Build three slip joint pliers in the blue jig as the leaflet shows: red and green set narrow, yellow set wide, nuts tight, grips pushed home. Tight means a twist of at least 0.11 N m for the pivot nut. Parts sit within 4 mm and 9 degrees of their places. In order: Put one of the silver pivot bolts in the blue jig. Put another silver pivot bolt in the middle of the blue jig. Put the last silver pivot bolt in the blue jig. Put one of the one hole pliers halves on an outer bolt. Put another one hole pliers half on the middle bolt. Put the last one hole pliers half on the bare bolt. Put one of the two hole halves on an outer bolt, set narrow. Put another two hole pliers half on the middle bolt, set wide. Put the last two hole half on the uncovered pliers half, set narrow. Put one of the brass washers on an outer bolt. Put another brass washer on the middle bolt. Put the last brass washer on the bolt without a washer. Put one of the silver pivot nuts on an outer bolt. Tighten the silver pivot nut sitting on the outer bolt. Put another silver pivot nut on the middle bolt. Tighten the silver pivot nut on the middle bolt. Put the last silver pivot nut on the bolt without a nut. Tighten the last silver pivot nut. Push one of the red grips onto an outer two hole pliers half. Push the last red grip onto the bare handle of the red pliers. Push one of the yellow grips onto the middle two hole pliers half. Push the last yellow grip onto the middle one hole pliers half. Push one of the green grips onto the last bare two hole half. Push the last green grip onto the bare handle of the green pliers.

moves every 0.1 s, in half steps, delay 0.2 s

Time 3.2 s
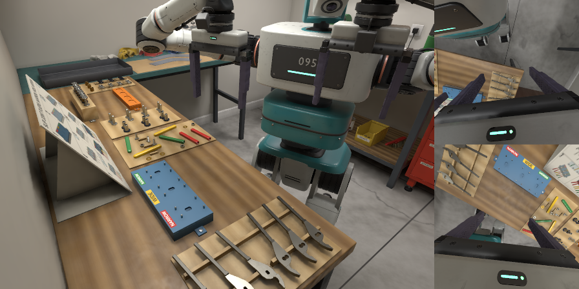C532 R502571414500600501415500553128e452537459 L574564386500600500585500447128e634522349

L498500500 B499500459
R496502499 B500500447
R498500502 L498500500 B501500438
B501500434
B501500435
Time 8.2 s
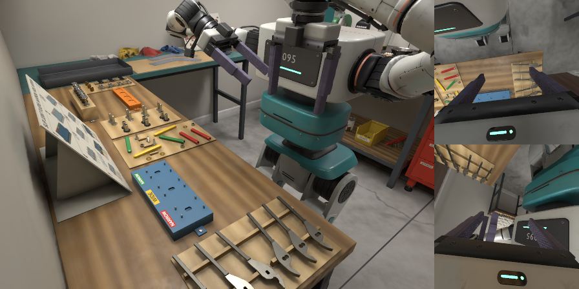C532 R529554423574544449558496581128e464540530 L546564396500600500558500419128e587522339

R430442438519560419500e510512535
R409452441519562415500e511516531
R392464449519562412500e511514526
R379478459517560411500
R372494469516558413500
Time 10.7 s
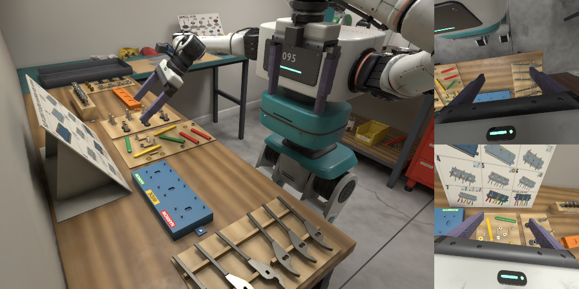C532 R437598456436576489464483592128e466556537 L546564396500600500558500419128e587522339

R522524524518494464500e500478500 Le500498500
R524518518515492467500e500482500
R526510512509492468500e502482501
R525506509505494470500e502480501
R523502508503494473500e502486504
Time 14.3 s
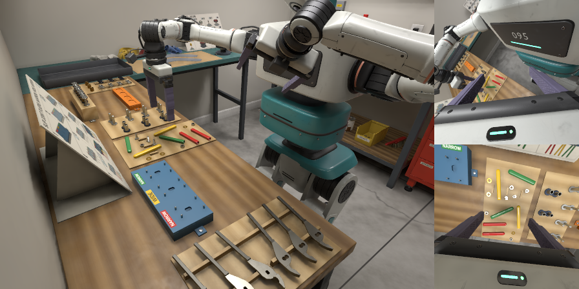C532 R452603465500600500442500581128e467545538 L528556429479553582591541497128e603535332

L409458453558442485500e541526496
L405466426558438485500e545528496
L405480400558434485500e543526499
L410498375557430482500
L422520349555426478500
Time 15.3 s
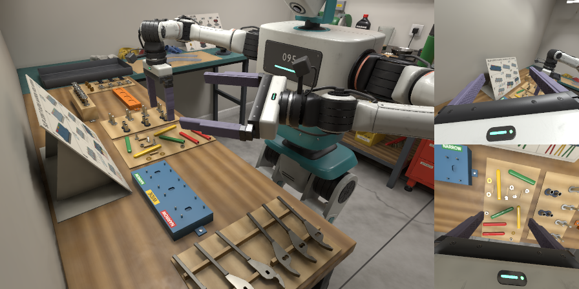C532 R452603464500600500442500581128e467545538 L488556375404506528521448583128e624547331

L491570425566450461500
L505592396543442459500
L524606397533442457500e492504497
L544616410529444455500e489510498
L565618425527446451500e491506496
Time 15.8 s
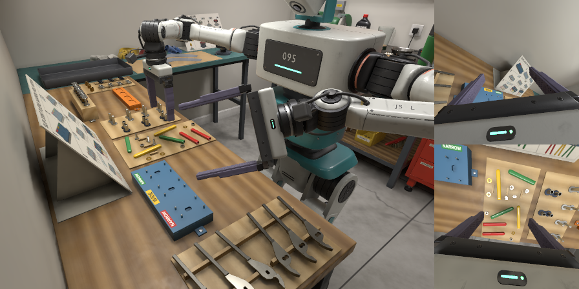C532 R452603464500600500442500581128e467545538 L489576355406534492465413534128e620547331

L582614439523450450500
L598608456519454448500
L608598470518458447500
L608578480514462449500
L584548481516466458500e482502498
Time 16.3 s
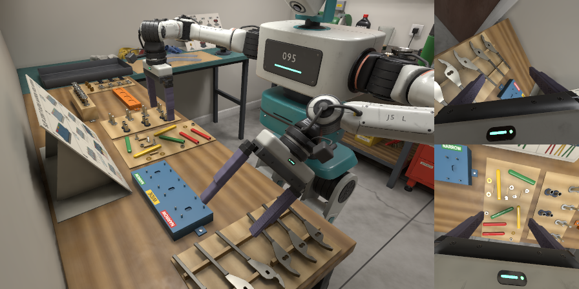C532 R452603464500600500442500581128e467545538 L516609340449579467420442485128e618548330

L555520481521472468500e484502499
L540504490524476475500e487500498
L536498500522478476500
R500502500 L532496506521482478500
L527490510522486481500
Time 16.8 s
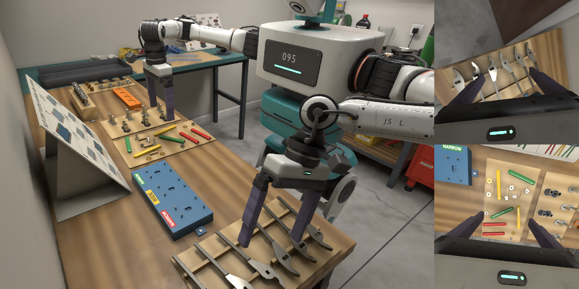C532 R452603464500600500442500581128e467545538 L530614337479594475415470458128e615547330

L523488515520488484500
L520488518518490488500
L518488516517492489500
L515488514515494491500
L511490512513496492500
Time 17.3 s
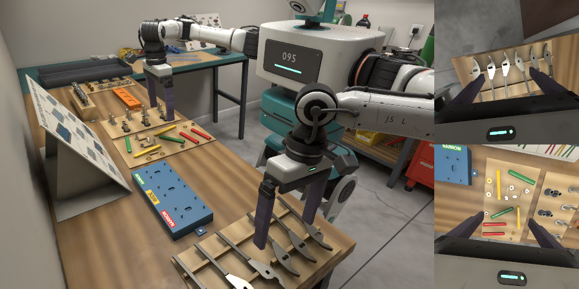C532 R452603464500600500442500581128e467545538 L536611341495600492417491445128e613546330

L508492510509496494500
L503492507507498497500
L502496504
L502500501501500498500
hold
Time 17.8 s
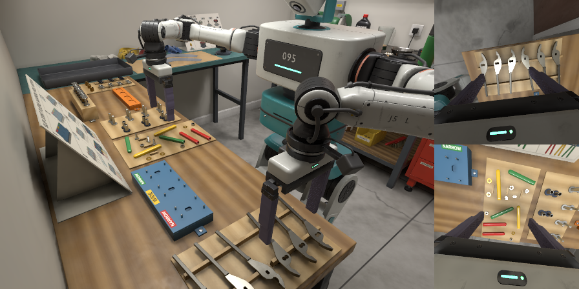C532 R452603464500600500442500581128e467545538 L538608344499600500418500442128e612546330

hold
R485506486500492500460 L500500500
R472512470500484500460
R465526463500476500460
R465538463499468502500
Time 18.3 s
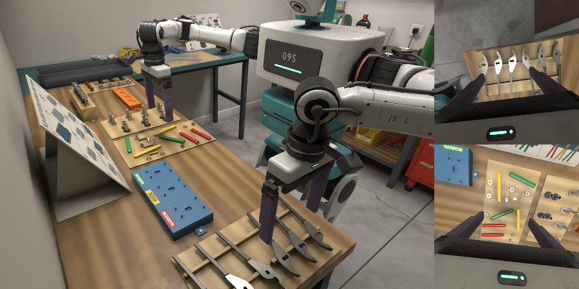C532 R449605461500600500437500578128e465545534 L538608344500600500418500442128e612546330

R472548470499466502460
R481552481499470502460
R489550491499476502460
R496540495499484502460
R498522499499492502460
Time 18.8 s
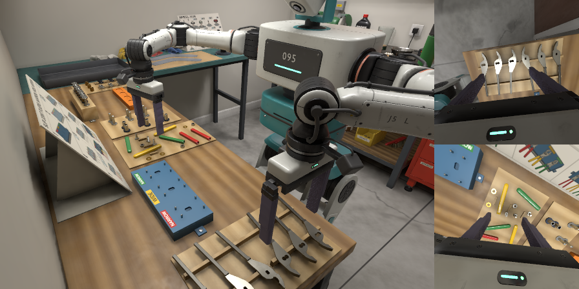C532 R443618454500600500418500557069e462550527 L538608344500600500418500442128e612545330

R500506500499498502470
hold
hold
hold
hold
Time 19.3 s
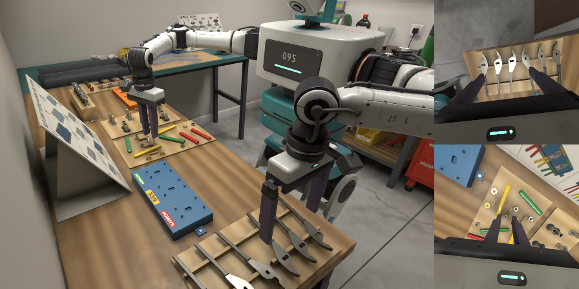C532 R443620454500600500416500554018e462551527 L538608344500600500418500442128e612545330

R504514505500506500500e502498504 Le500502500
R507530512500510500500e504502512
R505534510500508500500
R502530504
R502518501501502498500
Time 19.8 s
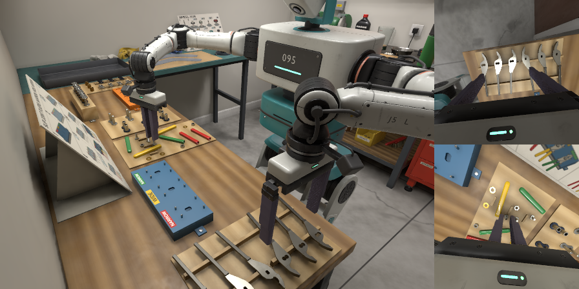C532 R443625456499600500419500558018e463552528 L538608344500600500418500442128e612546330

R500506500
hold
hold
R500500500500500500482
hold
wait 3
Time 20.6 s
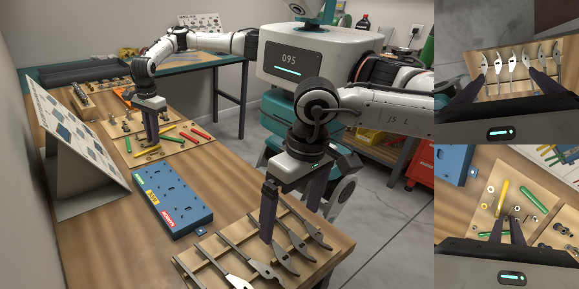C532 R444628456500600500419500559018e463553528 L538608344500600500418500442128e612546330

hold
hold
hold
R500474500
R502448497
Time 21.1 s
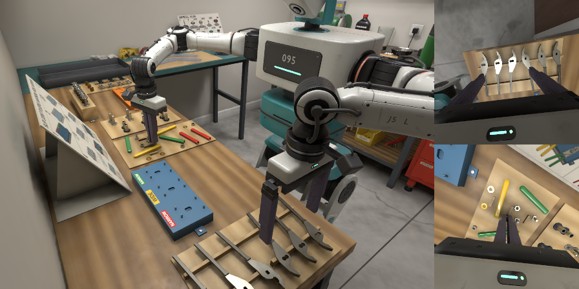C532 R444627456500600500419500559004e463553528 L538608344500600500418500442128e612546330

R511438479499502502500
R522444455500504500500
R530462431500508500500
R537482417500510500500
R540494409500510500500e489486414
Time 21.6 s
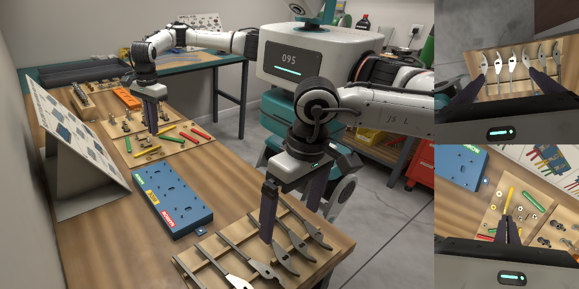C532 R448614447500600500421500562004e461548521 L538608344500600500418500442128e612546330

R541498407500512500500
R544500407498512499500
R544502407498510499500
R542500406497510501500
R541500407499512502500e518496409
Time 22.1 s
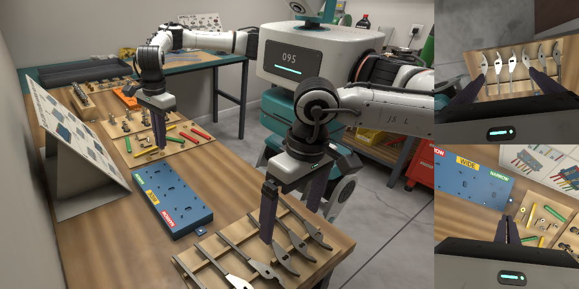C532 R460613421500600501428500570004e460546496 L538609344500600500418500442128e612546330

R543500409499512502500e526490409
R544500407497510501500
R544500407497510501500
R541500407500512500500
R540502409500510500500
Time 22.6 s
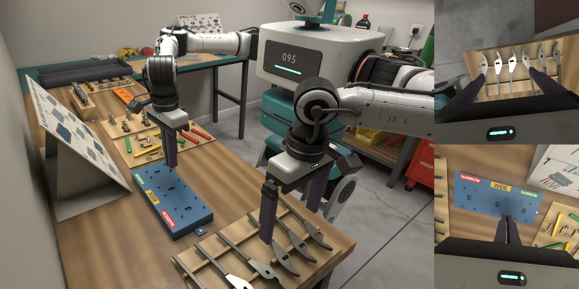C532 R473613392500600501437499578004e468546470 L538608344500600500418500442128e612546330

R539504414497508501500
R536512423
R528522435497502501500
R516532458
R506534480499500502500
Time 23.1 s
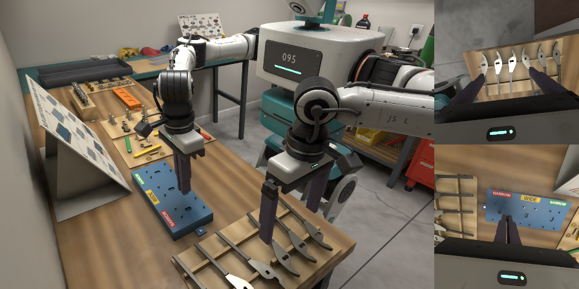C532 R482616373501600501442500581004e485549447 L538608344500600500418500442128e612546330

R502522494
R500508500e500496500
hold
hold
R497502501
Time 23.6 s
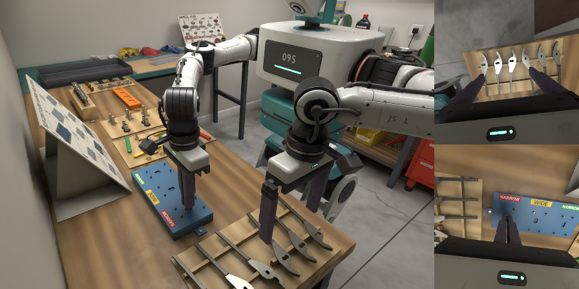C532 R483621370500600500442500581004e488551445 L538608344500600500418500442128e612546330

R496504499
R498504499
R500506500
R500508500
R500510500
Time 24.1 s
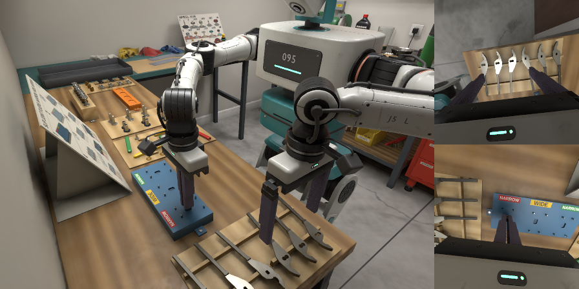C532 R483622370500600500442500581004e488552445 L538608344500600500418500442128e612546330

hold
hold
R500506500
R500502500
hold
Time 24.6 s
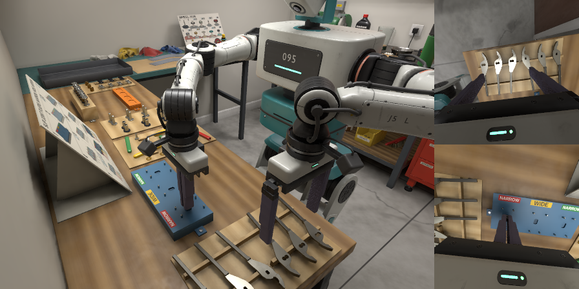C532 R483622370500600500442500581004e488552445 L538609344500600500418500442128e612546330

R501502498
hold
R502502501
hold
R501502503
hold
R499502504
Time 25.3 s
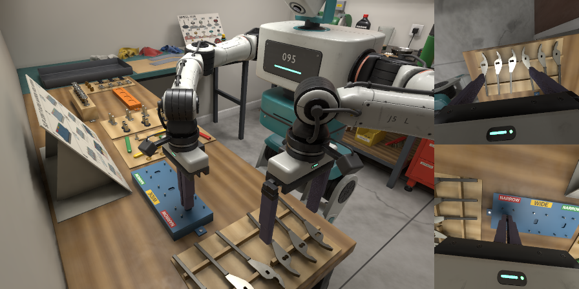C532 R483622370500600500442500581004e488552445 L538608344500600500418500442128e612546330

R498502503
hold
R496502502
R497502501
R498502499
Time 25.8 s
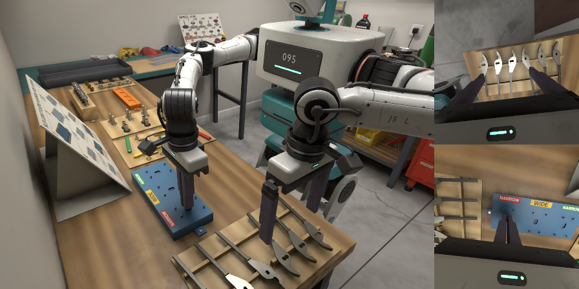C532 R483622370500600500442500581004e487552445 L538608344500600500418500442128e612546330

hold
R499500497
R501502498
R502504501
R502504501
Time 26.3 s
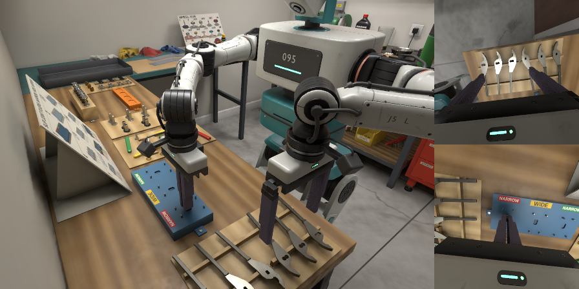C532 R482622370500600500442500581004e488552444 L538608344500600500418500442128e612546330

R502504501
R500502500
hold
hold
R500500500500500500515
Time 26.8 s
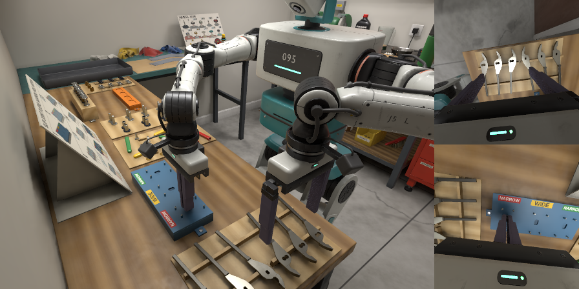C532 R483623370500600500442500581004e488552445 L538608344500600500418500442128e612546330

R500500500500500500514
hold
hold
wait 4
R496476509
R490454522500504500500
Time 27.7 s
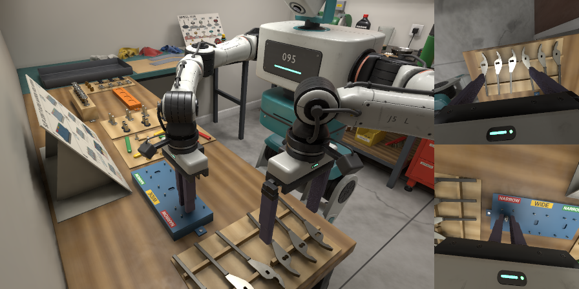C532 R483623370500600500442500581018e488552445 L538608344500600500418500442128e612546330

R477460547500516500500
R463478571500526500500e433478573
R458490580500532500500
R459498581501536498500
R462500578501536498500
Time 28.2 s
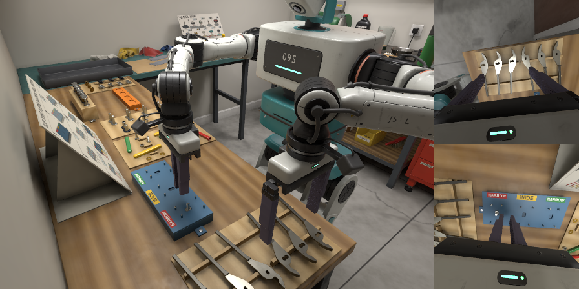C532 R476615382499600499454500589018e474547460 L538608344500600500418500442128e612546330

R462500578501536498500
R460500579501538498500e467494574
R460502579501538498500e472492572
R462502578501536498500
R462500578501536498500
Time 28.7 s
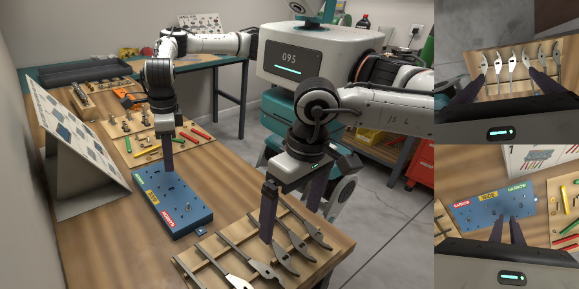C532 R465615404499600499488501599018e463546482 L538609344500600500418500442128e612546330

R462500578503536499500
R462500578503536499500
R460500576500536500500
R460500576500536500500e498498573
R462500578503536499500e502494566
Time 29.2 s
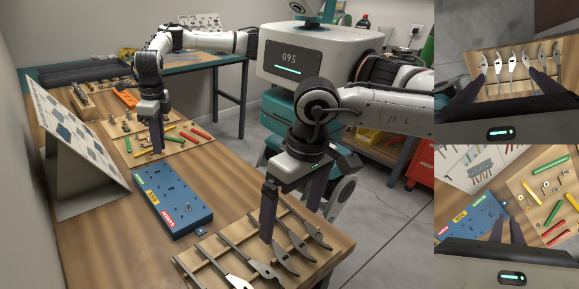C532 R453615428500600499527501596018e459546503 L538608344500600500418500442128e612546330

R463500576503536499500e505500565
R462500578500536500500e509502568
R460502576500536500500
R460506576500534500500
R462512573500528500500
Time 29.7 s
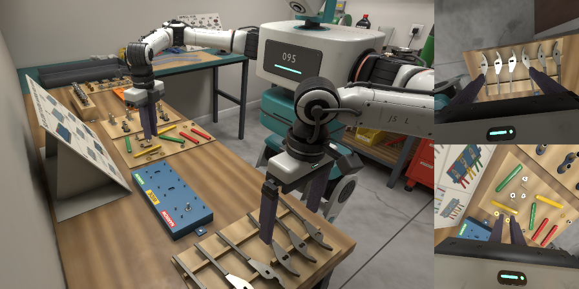C532 R443615447500600499556501583018e461546522 L538609344500600500418500442128e612546330

R472520558503518499500
R482526538503510499500
R491518518
hold
hold
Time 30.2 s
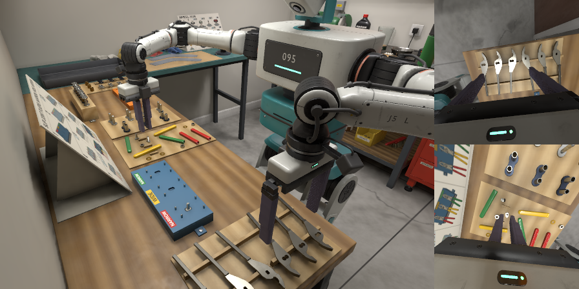C532 R436620463500600500571500571018e464549532 L538608344500600500418500442128e612546330

hold
hold
R506516494500494500500
R512532489500490500500
R510536492500492500500
R504532498
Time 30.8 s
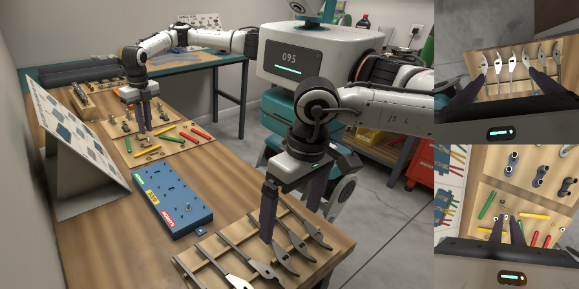C532 R437624462500600500568500574018e464550531 L538608344500600500418500442128e612546330

R500520500
hold
hold
hold
R500500500500500500482
hold
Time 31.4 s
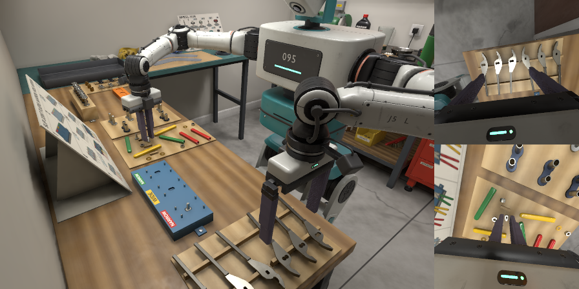C532 R437628461500600500567500575018e464552531 L538608344500600500418500442128e612546330

hold
hold
hold
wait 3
R500470500e502484504
R503442495500498500500e502474504
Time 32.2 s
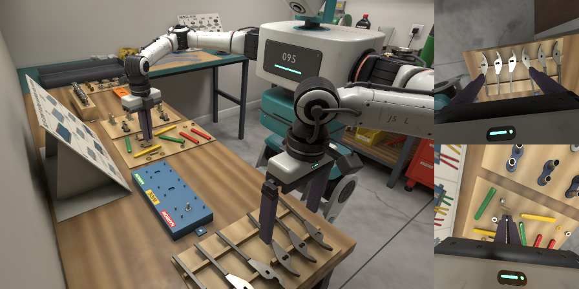C532 R437628461500600500567500575004e464552531 L538608344500600500418500442128e612546330

R513436473500484500500e494476480
R524446444500468500500e488476456
R534466422500456500500
R541486407500446500500
R543496401500440500500
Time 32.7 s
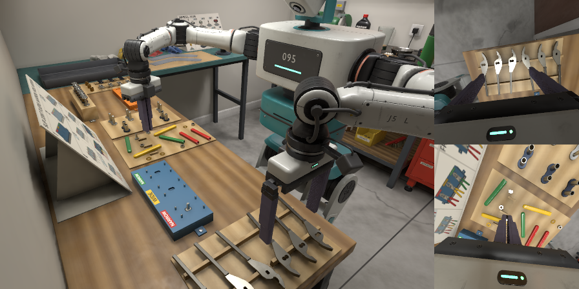C532 R442614450500600500549500587004e462546523 L538609344500600500418500442128e612546330

R544498400500438500500
R545500401498438499500
R545500398498440499500e505494408
R544500400497440501500
R544500400499440502500
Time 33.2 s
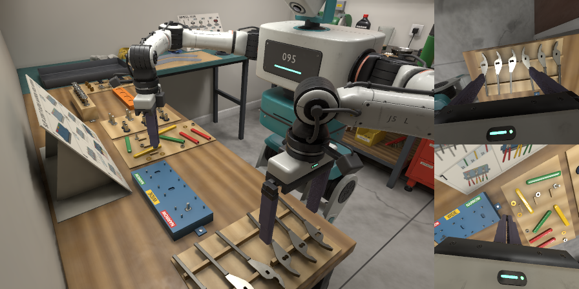C532 R456613419501600501486500599004e460545497 L538608344500600500418500442128e612546330

R543502401499440502500
R542504403497446501500
R539512414497464501500
R532520428499482502500e534506429
R519530453
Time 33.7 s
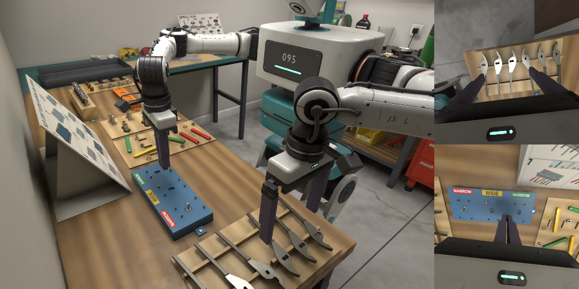C532 R467615396500600501444500583004e467547471 L538608344500600500418500442128e612546330

R509536475
R503526492498500499500
hold
hold
hold
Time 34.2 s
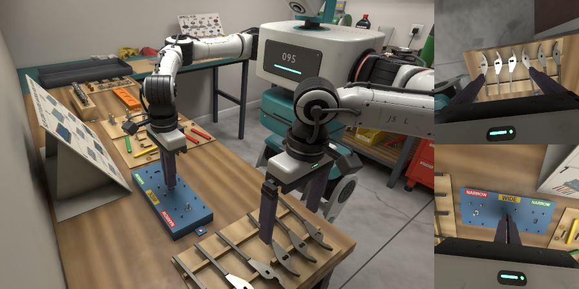C532 R470621389500600500442500581004e471550464 L538608344500600500418500442128e612546330

R500502500
hold
R500506500
R500508500
R500508500
R500508500
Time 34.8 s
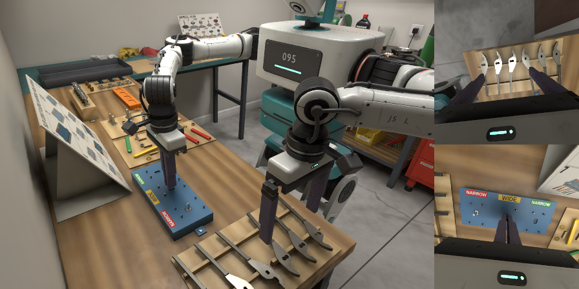C532 R470622389500600500442500581004e471551464 L538608344500600500418500442128e612546330

hold
hold
hold
R500500500500500500515
R500500500500500500514
hold
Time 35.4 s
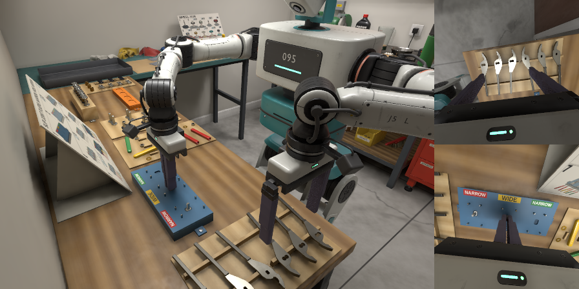C532 R470623389500600500442500581004e471551464 L538608344500600500418500442128e612546330

hold
hold
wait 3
R496476507
R487454520
R471460548500498500500
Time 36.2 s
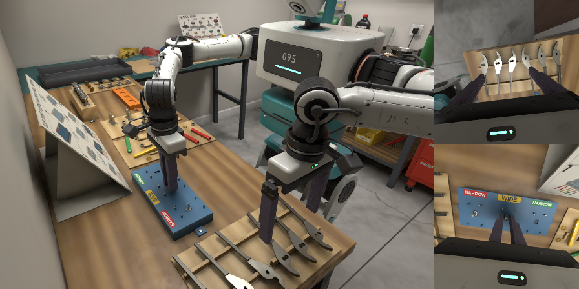C532 R470623389500600500442500581018e471550464 L538608344500600500418500442128e612546330

R454478575500496500500e465482573
R445490588500494500500
R445496593500492500500
R445500593501492498500
R445502593501494498500
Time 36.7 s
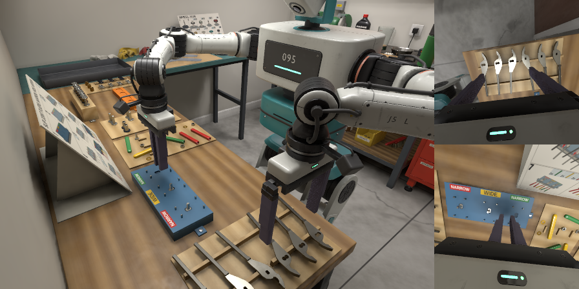C532 R459615407500600499439500579018e462547485 L538608344500600500418500442128e612546330

R445500593503494499500e490496582
R443500592502492501500e495492578
R443500592502492501500
R445500593501494498500
R445500593501494498500
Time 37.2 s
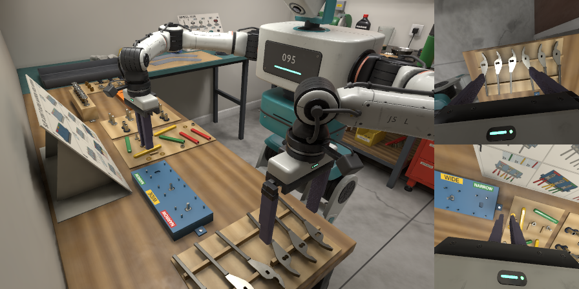C532 R443615432500600499433500575018e459547508 L538608344500600500418500442128e612546330

R444502590502494501500
R447506585502494501500
R453512577500496500500e512500548
R465520558500498500500
R479526536502498501500
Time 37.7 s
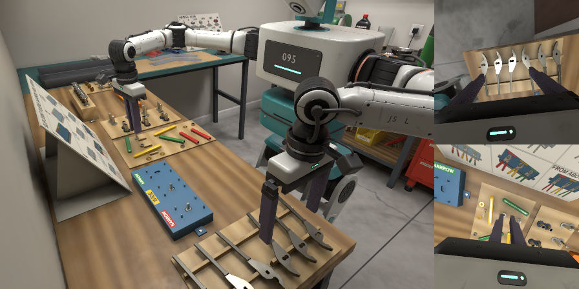C532 R428616457500600500429501571018e462549526 L538608344500600500418500442128e612546330

R489520517
hold
hold
hold
hold
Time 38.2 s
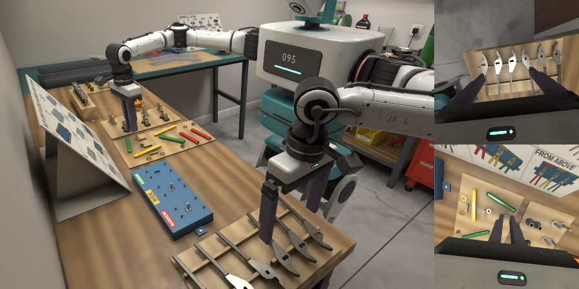C532 R424620464500600500428500570018e463550528 L538608344500600500418500442128e612546330

R506514506500504500500
R510530511500506500500
R508536510500506500500
R505532503
R503518499
R500506500
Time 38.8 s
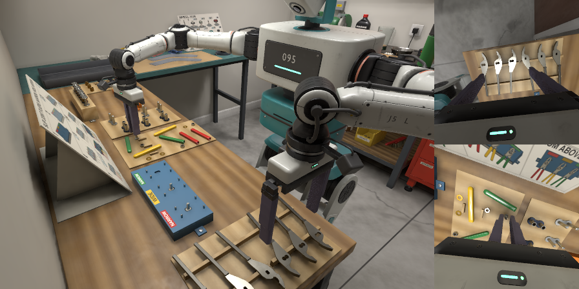C532 R425626466500600500431500572018e463552530 L538608344500600500418500442128e612546330

hold
hold
R500500500500500500482
hold
hold
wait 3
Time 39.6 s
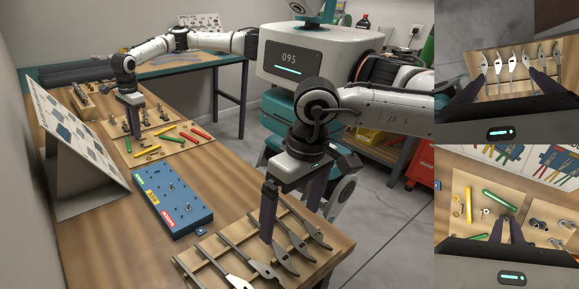C532 R425628466500600500431500572004e463553530 L538608344500600500418500442128e612546330

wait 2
R500470500
R502442494
R515438474500502500500
R528446449500504500500
R539466425500506500500e486480448
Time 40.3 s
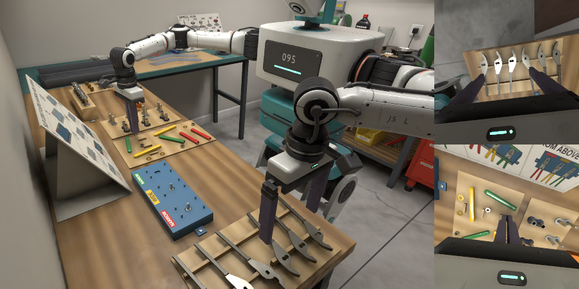C532 R426620465500600500431500573004e463550529 L538608344500600500418500442128e612546330

R546484411501508498500e487484439
R549496406501508498500e488490430
R550500404498508499500
R552500405497508501500
R552500405500506500500
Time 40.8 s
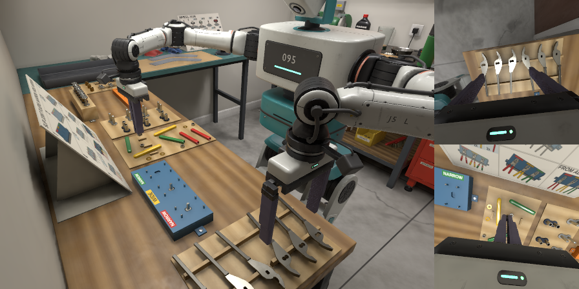C532 R438613442500600501436500577004e460546512 L538608344500600500418500442128e612546330

R550500404500506500500
R550504408498508499500
R543512418e512498427
R537522431497502501500
R525530454
